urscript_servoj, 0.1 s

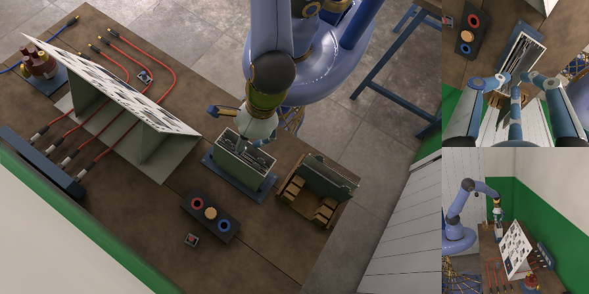R joints 40 28 67 116 -31 55 -137, 443 102 981, 3 1 -100, -100 0 -3, 20, tips 0 -18 147, 15 9 147, -16 9 147. Torso joints 530. Base. Camera 758 193 1629, -37 -19 -91, -58 81 7
servoj([0.6979, 0.4809, 1.1726, 2.0193, -0.5456, 0.9607, -2.3973])
rq_move(218)
set_thumb([0.000, -0.018, 0.147])
set_index([0.015, 0.009, 0.147])
set_middle([-0.016, 0.009, 0.147])
set_torso([0.530])
set_base([0.000, 0.000, 0.0000])

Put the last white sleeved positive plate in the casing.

servoj([0.6871, 0.4829, 1.1710, 2.0135, -0.5440, 0.9696, -2.3917])
set_thumb([0.000, -0.019, 0.147])
set_index([0.015, 0.009, 0.146])
